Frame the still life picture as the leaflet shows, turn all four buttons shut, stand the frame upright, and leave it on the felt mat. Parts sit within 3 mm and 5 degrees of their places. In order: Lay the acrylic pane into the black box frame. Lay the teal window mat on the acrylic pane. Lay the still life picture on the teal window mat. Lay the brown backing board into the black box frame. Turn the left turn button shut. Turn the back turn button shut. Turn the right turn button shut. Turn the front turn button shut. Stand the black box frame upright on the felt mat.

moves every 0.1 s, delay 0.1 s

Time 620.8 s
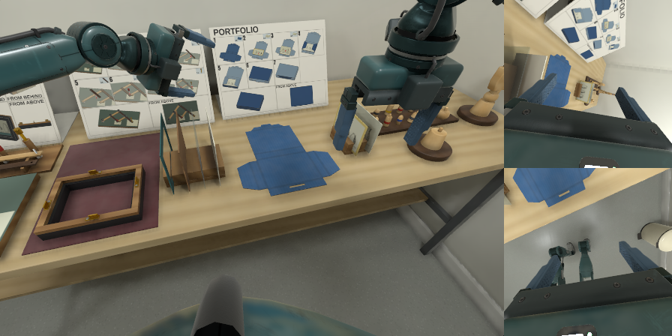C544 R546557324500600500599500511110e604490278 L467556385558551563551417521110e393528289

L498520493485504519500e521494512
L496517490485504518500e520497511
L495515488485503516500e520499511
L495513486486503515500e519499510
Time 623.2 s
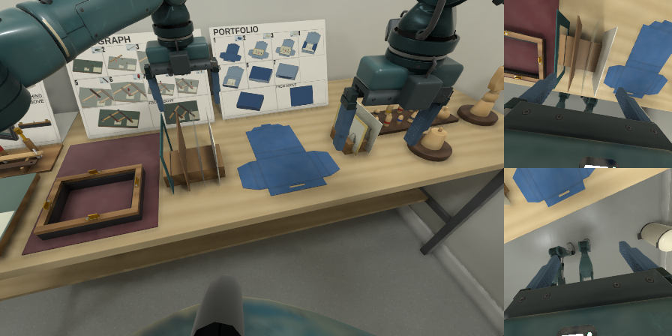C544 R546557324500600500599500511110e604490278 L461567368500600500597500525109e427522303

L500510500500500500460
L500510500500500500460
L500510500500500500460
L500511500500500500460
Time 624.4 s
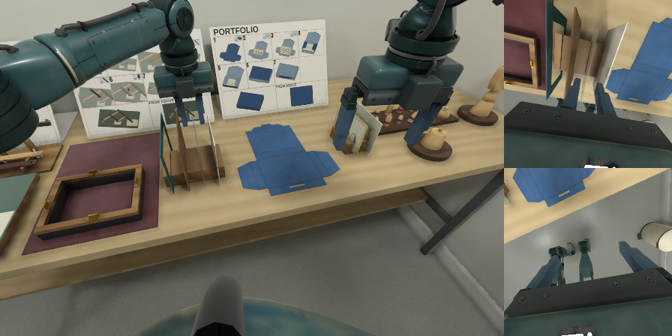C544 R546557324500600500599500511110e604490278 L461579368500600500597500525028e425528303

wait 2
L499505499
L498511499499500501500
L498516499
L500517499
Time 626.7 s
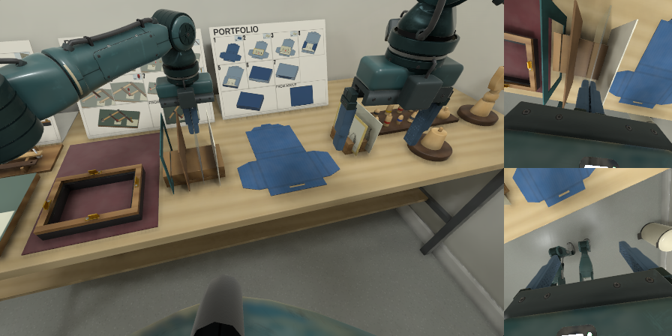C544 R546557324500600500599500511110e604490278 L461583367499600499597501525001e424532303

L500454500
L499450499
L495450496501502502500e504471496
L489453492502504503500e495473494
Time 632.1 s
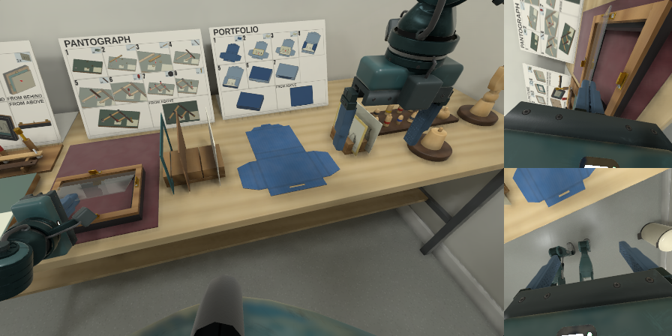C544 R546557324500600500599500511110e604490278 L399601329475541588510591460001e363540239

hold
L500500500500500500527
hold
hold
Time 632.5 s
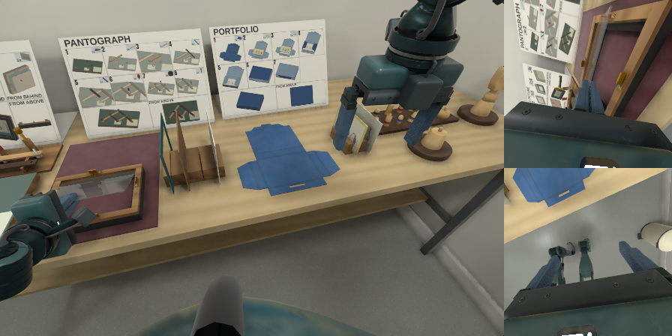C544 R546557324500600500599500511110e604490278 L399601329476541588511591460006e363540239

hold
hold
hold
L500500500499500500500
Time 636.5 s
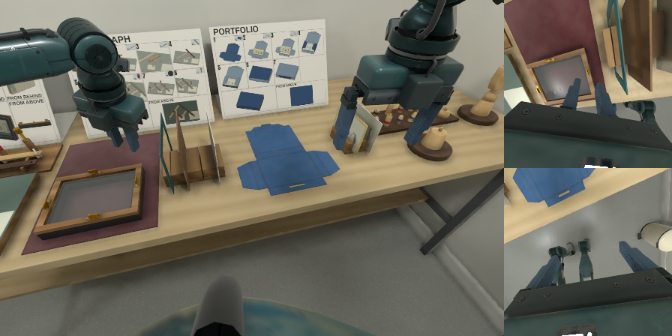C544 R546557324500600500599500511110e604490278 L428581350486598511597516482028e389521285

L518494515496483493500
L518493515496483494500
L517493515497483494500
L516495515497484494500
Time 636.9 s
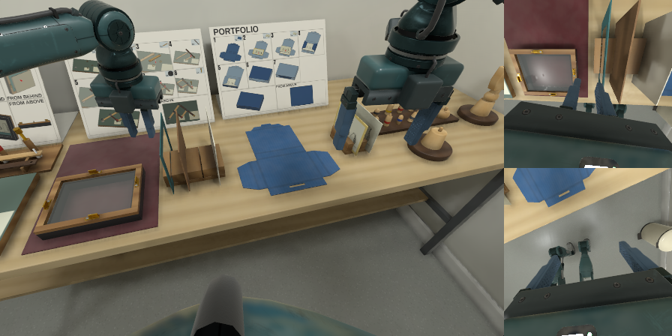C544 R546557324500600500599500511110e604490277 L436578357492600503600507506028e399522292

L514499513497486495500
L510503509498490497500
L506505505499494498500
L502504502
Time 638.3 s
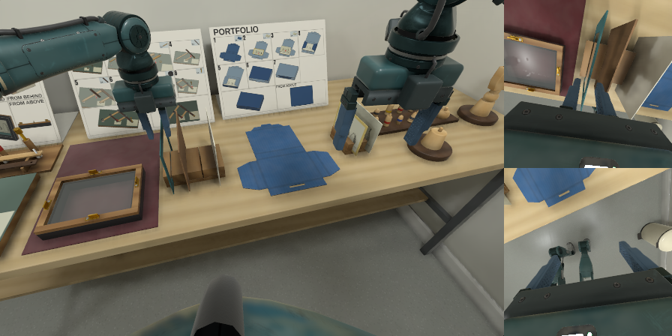C544 R546557324500600500599500511110e604490278 L442585362499600499597501525028e407526297

L500504500
hold
L500500500500500500472
hold
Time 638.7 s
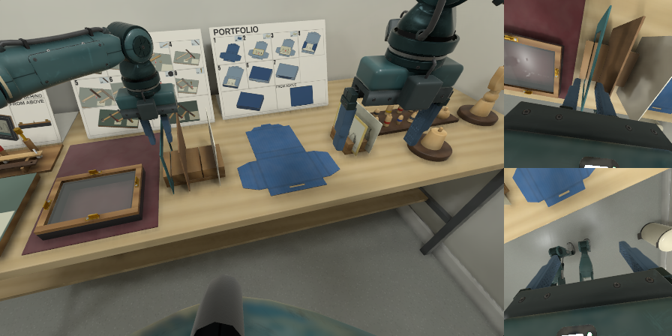C544 R546557324500600500599500511110e604490278 L441588362499600499597501525028e407527297

L500500500
hold
hold
hold
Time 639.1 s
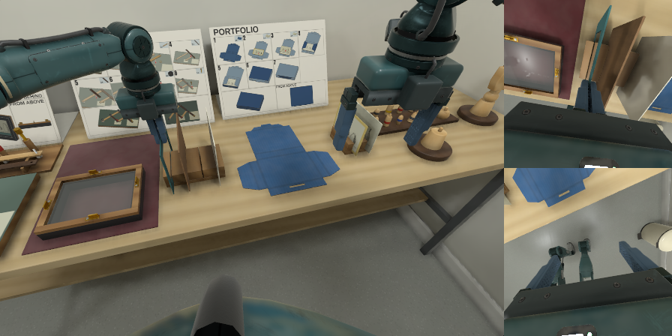C544 R546557324500600500599500511110e604490278 L441588362499600498597501525001e407527297

hold
hold
L500491500
L500482500
L498475498501501501500
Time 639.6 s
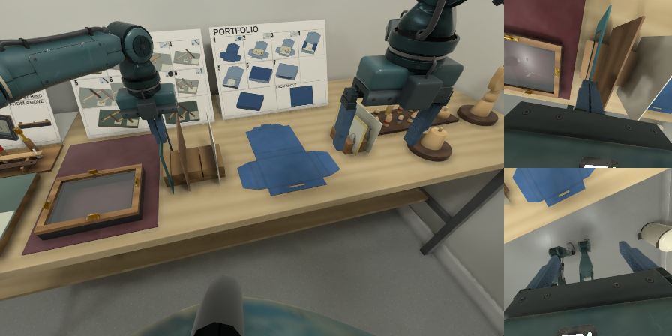C544 R546557324500600500599500511110e604490277 L442587362499600498597501525001e407527297

L496475496501503503500
L491479494503507506500
L487487491504510508500
L484494488505513510500
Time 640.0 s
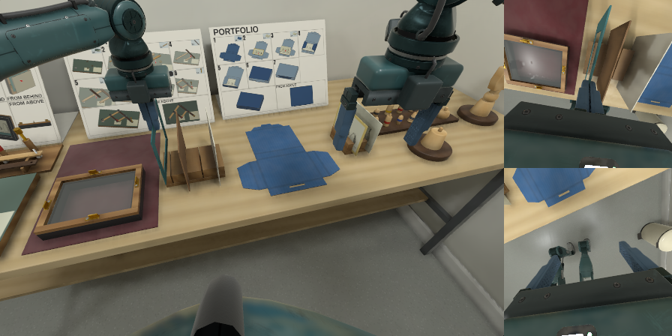C544 R546557324500600500599500511110e604490278 L440577361495600501598505520001e405522295

L484499488505514511500e483490487
L484500488506514511500
L484499488506514511500
L483499487506514511500
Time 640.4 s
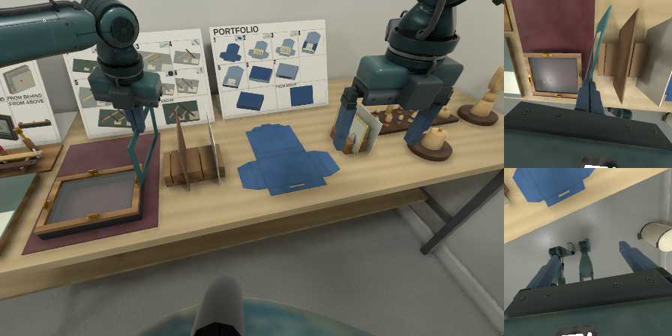C544 R546557324500600500599500511110e604490278 L433575356481598511598519502001e398518290

L483499488506514511500
L483499488506514511500
L484498488506514511500
L484499487506513511500
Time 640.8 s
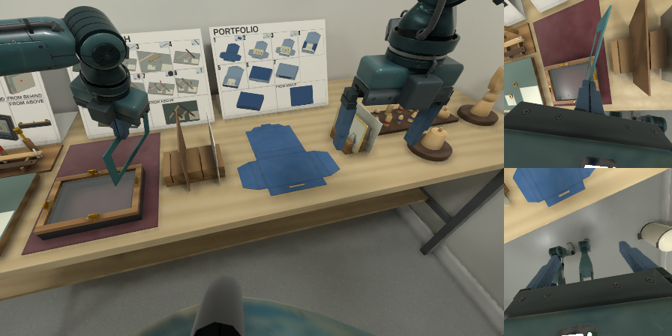C544 R546557324500600500599500511110e604490277 L426575350470592525592535484001e390516284

L484499488506513511500
L485501488505514512500e485497483
L485504488505514512500e486498483
L485507488506514511500
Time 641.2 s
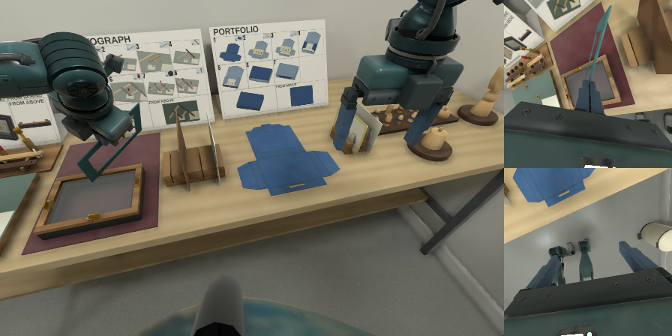C544 R546557324500600500599500511110e604490278 L419574345462583540580551469001e383515276

L485510488506513511500
L485511488506513511500
L486512488506514511500
L486512488506514511500
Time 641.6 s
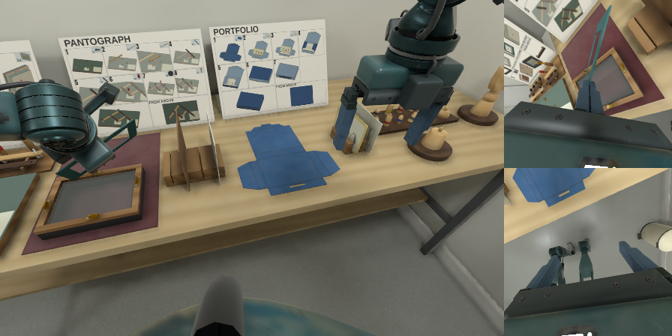C544 R546557324499600500599500511110e604490277 L413578340459573555563566460001e376518268

L486512488506514511500
L487512488506514511500e484522473
L487512488506514511500e483528468
L486512487506514511500e484528463
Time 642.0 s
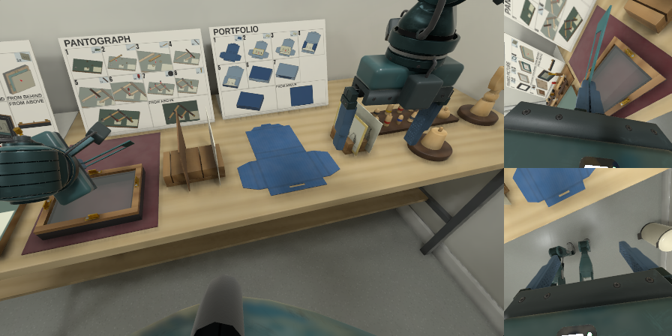C544 R546557324499600500599500511110e604490277 L408583335462561570542579455001e369524258

L487511487507513511500e486524462
L488512488507513511500
L489512489506513510500
L491512491504510508500
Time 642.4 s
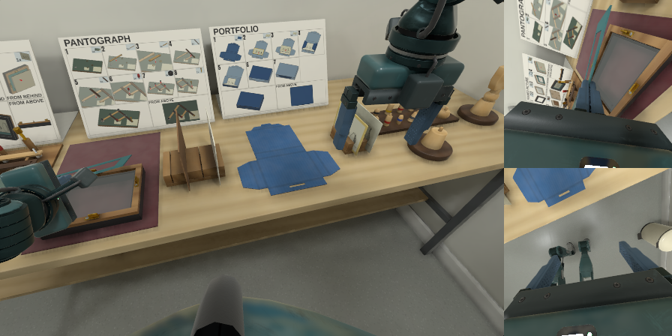C544 R546557324499600500599500511110e604490277 L402588329468548582520588456001e364535242

L494512493503507505500
L497511497
L499509499501501501500
L500505500
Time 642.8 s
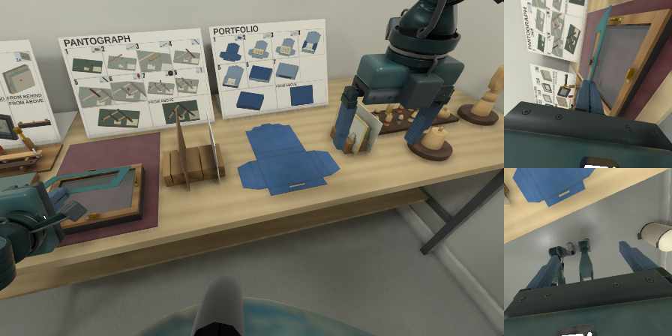C544 R546556324500600500599500511110e604490277 L400593326474542587508591459001e363537234

hold
hold
hold
hold
L499505504
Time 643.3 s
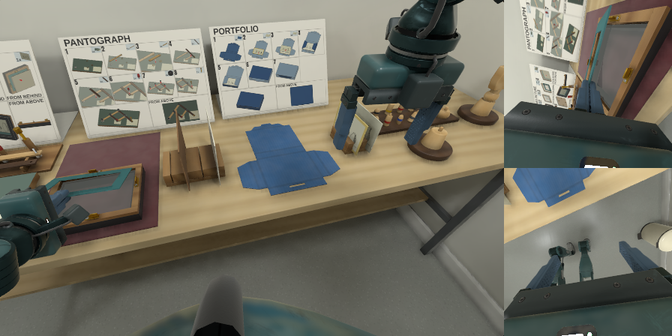C544 R546557324500600500599500511110e604490277 L399594326474541587507591459001e363537235

L498510507
L499510506
L500507503
L501504502
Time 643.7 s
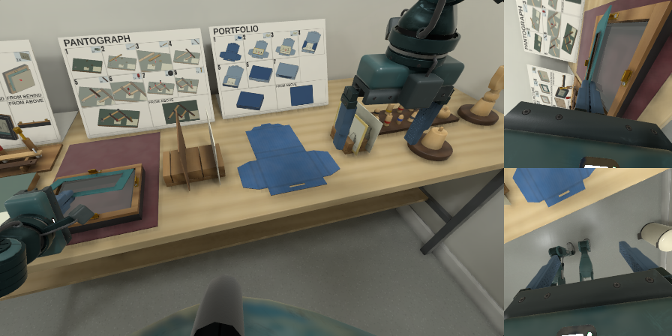C544 R546557324500600500599500511110e604490277 L399598328474541587507591459001e363538238

L501502502
L501501501500500498500
L500502500
L499503500501500498500
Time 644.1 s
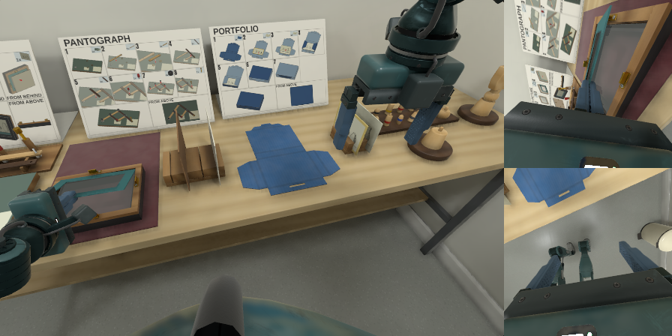C544 R546557324500600500599500511110e604490277 L399599329475542587509591459001e363538240

L499504501501500498500
L499504501
L499503501
hold
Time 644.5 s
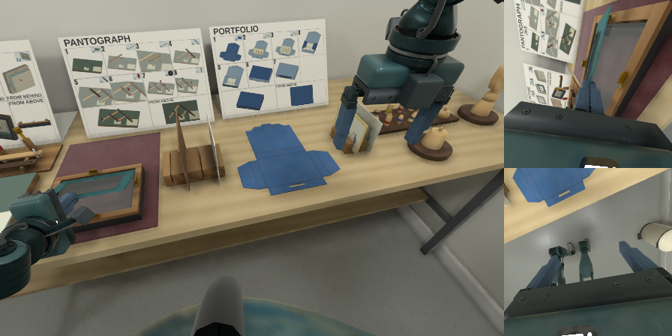C544 R546557324500600500599500511110e604490277 L399600329475541588510591460001e363538240

L499501501
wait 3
L499501501500500500527
hold
hold
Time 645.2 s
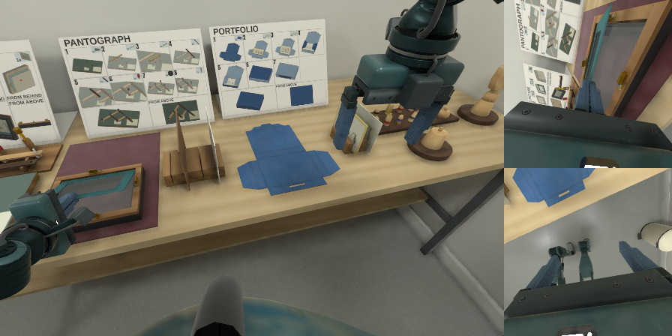C544 R546557324500600500599500511110e604490278 L399600329476541588510591460001e363539240

hold
hold
hold
L500501500497500499500
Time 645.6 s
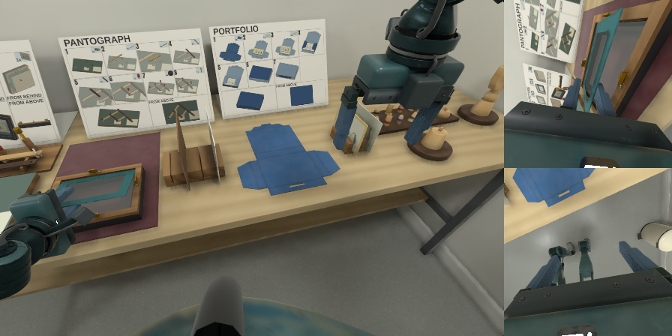C544 R546557324500600500599500511110e604490277 L399601329476541588510591460028e363539240

L500503500492500498500
L500505500487500497500
L500507500485500496500
L500508500484500495500
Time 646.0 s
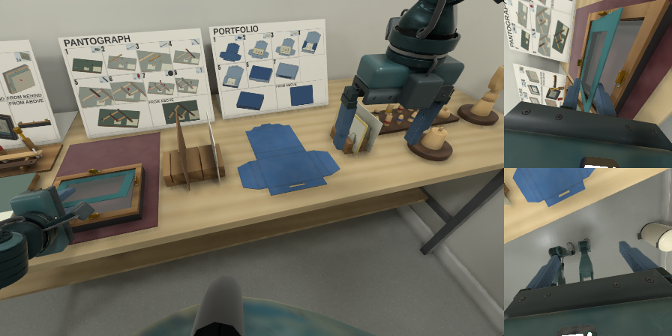C544 R546557324500600500599500511110e604490277 L399602329477551583513586451028e363537239

L500508500483500495500
L501506498484500495500
L502505496487500496500
L502503493489500497500
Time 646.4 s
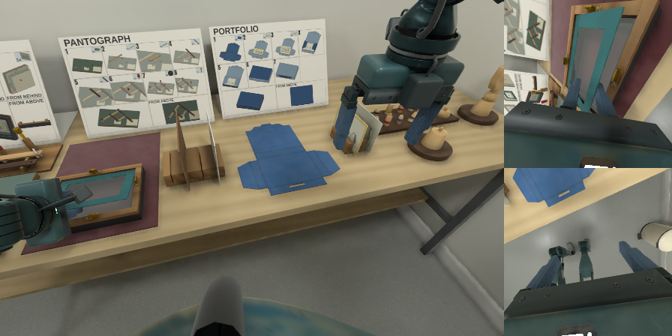C544 R546557324500600500599500511110e604490277 L399605329481571568519571432028e363535241

L501500491491500498500
L502496490491500498500
L503492489491500498500
L502492491493500498500
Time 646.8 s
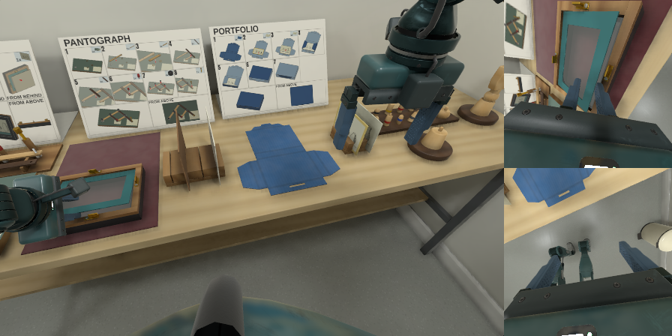C544 R546557324500600500599500511110e604490277 L400605325484581557521559422028e363533241

L501496495496500499500
hold
hold
hold
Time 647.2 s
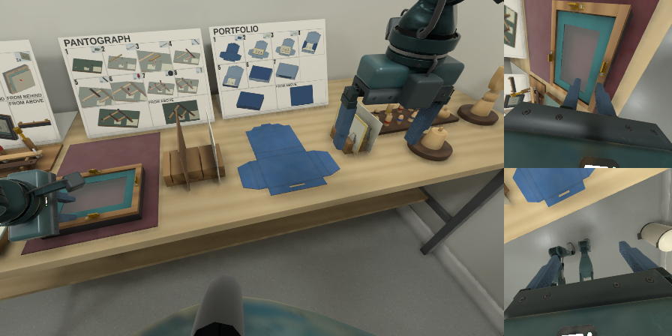C544 R546557324500600500599500511110e604490277 L400603323486585551522553418028e363532240

L507495505499495498500
L516489510498490496500
L522485515497486495500
L525483517496484494500
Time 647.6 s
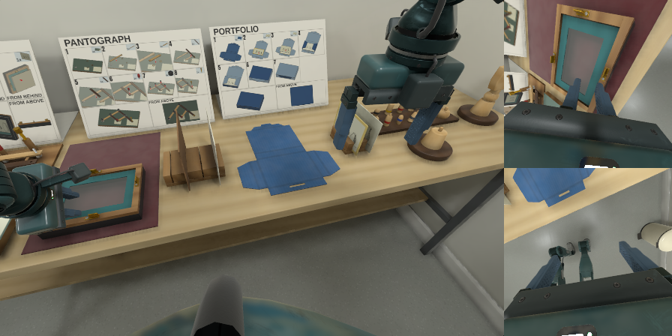C544 R546556324500600500599500511110e604490277 L403601325484586549529552419028e364531245

L527482518496483494500
L528481519496483494500
L528481519496483494500
L528481518497483494500
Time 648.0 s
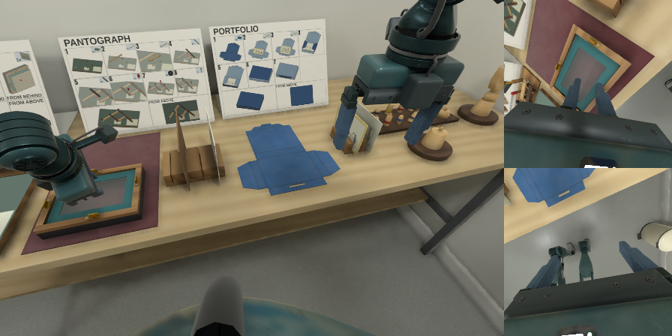C544 R546557324500600500599500511110e604490277 L414593333480590540552544427028e371525262

L528481518497482493500
L528482518496482493500
L529482518496483494500
L529484518496483494500e529488527
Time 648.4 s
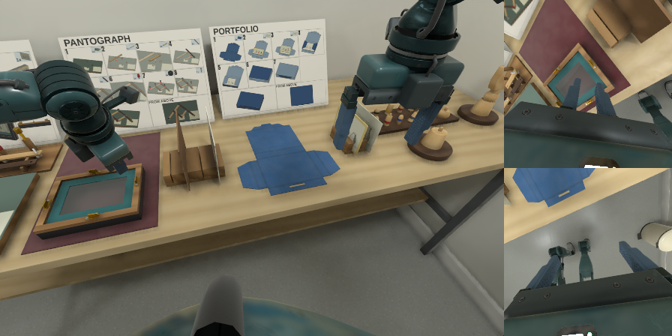C544 R546556324500600500599500511110e604490277 L426585341480593530573535442028e381521276

L529487518496483494500e529492525
L529491518496483494500e530496524
L529495519497483493500
L529496519497483493500
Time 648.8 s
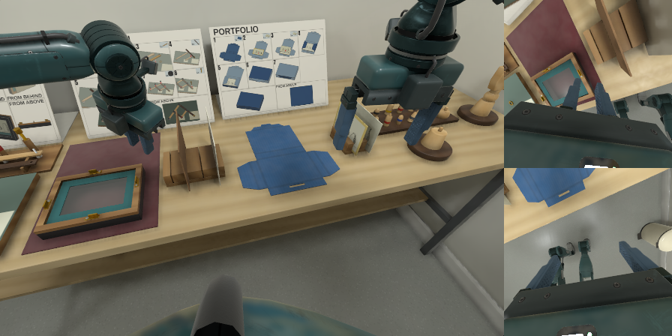C544 R546557324500600500599500511110e604490278 L438580348481596519589525461028e394518288

L529498518497482494500
L529498518496482494500
L529497518497483494500
L529497518497483493500
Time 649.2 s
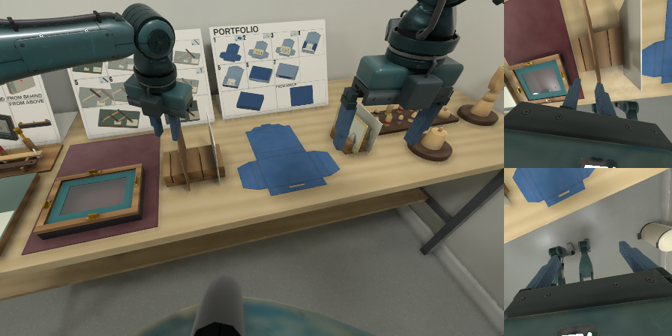C544 R546557324500600500599500511110e604490278 L450578357486599510598515485028e408520296

L529497519497483493500
L529498519496483494500
L527500517497484495500
L524501515498486495500
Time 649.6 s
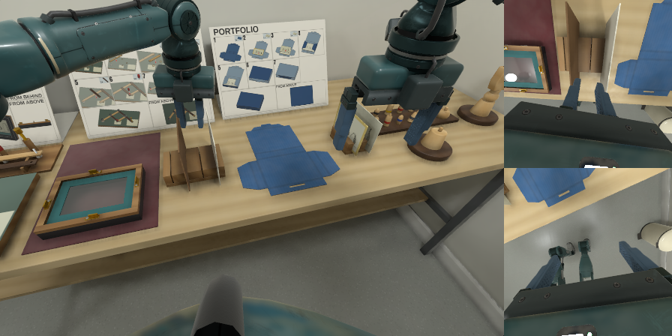C544 R546557324500600500599500511110e604490278 L463577365494600502599506510028e424523302

L516505511499490497500
L509507506499495498500
L503505502500498499500
hold
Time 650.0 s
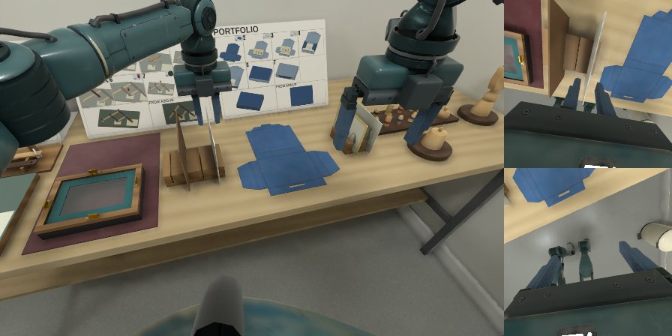C544 R546557324500600500599500511110e604490278 L470579369499600498597502524028e436526304

L500500501
hold
L500500500
hold
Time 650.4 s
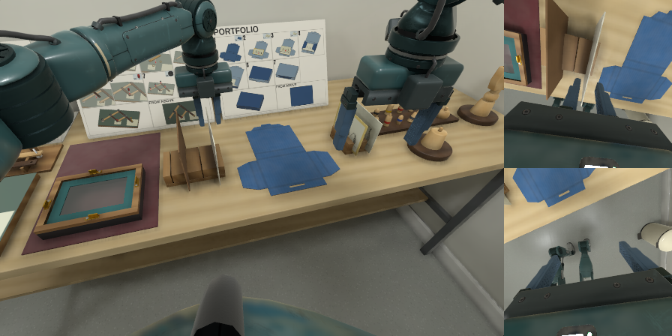C544 R546557324500600500599500511110e604490278 L471579370499600499597501525028e436526304

hold
hold
L499508501
L498516502e500504500
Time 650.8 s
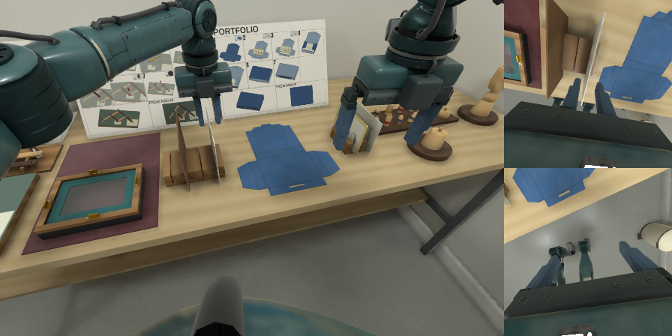C544 R546557324500600500599500511110e604490278 L471579370499600499597501525028e436526304

L499520501
L500517501
L500511500
L500504500
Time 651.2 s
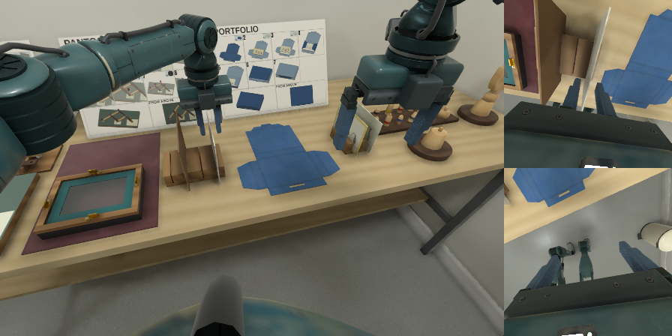C544 R546557324500600500599500511110e604490278 L470587370499600499597501525028e436529304

hold
L500500500500500500472
hold
hold
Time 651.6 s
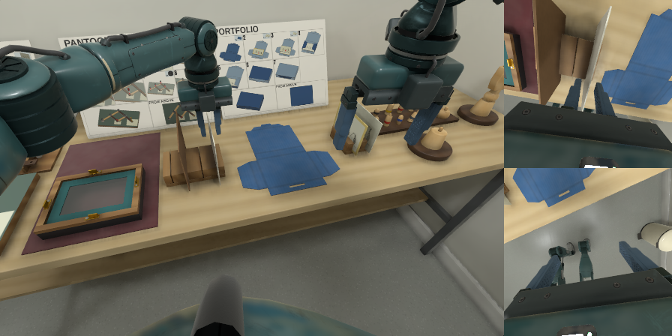C544 R546557324500600500599500511110e604490277 L470587370499600499597501525021e436529304

hold
hold
hold
hold
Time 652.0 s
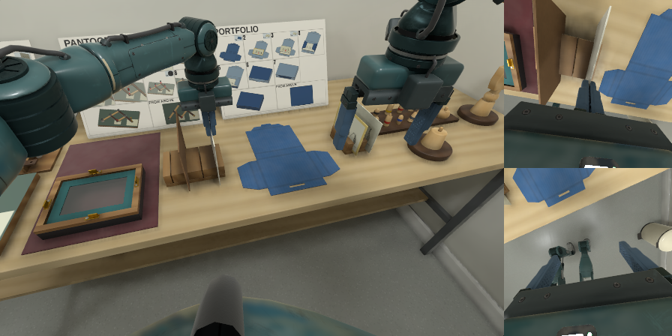C544 R546557324500600500599500511110e604490277 L470587370499600499597501525001e436529304

hold
L500491500
L500480500
L499468499
L498460498501501501500
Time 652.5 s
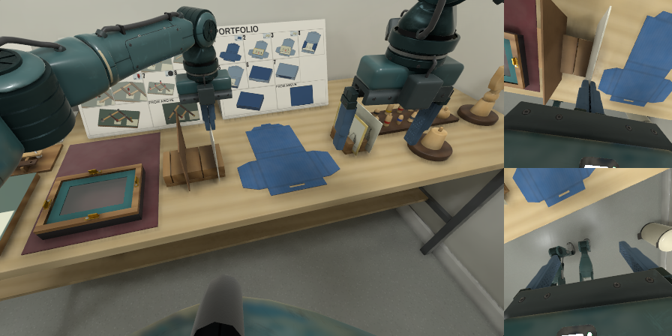C544 R546557324500600500599500511110e604490277 L470582370499600499597501525001e436527304

L494454497502503503500
L490451494503506505500
L484452491504510508500e486469491
L479453488505513510500e481467489
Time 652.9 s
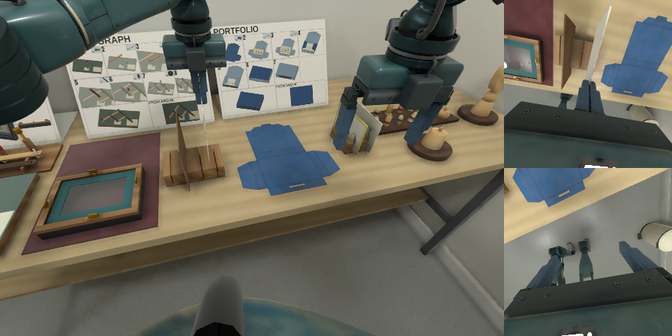C544 R546557324500600500599500511110e604490277 L467562368494600503598505519001e434518303

L476453487506514512500e479469487
L476454487506515512500e480472486
L477456487506515511500e480473484
L476460487506514512500
